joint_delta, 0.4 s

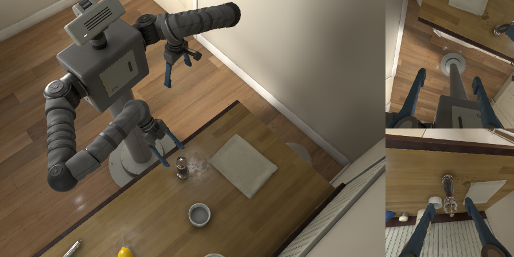R joints 98 38 -88 133 -153 110 -126, 496 -96 164, 61 6 -79, -9 100 0, 81. L joints 107 40 -62 127 -111 144 -135, 305 150 295, 0 0 -100, 7 -100 0, 124. Camera 892 -400 1315, -32 34 -88, 75 66 -1

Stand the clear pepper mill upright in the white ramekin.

R457492442440461412518484
